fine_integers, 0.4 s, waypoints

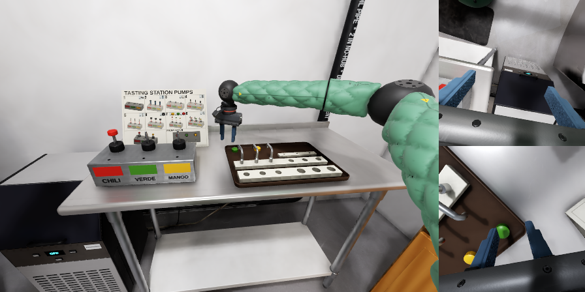R 860 -121 1011, 0 0 -100, 51 86 0, 42. L 485 514 1201, 0 0 -100, 0 100 0, 110. Base. Head -6 27. Camera 151 -7 1343, 88 -9 -46, -10 -99 0
85954,-12120,101116,-8332,-30243,-53,4230,48496,51432,120078,8,31415,-1,11000,0,0,0,-1052,4727

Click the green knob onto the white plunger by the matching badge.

86906,-15894,97729,-8337,-30264,-14,4230,48466,51489,120068,7,31418,9,11000,-5,16,0,-1023,4720
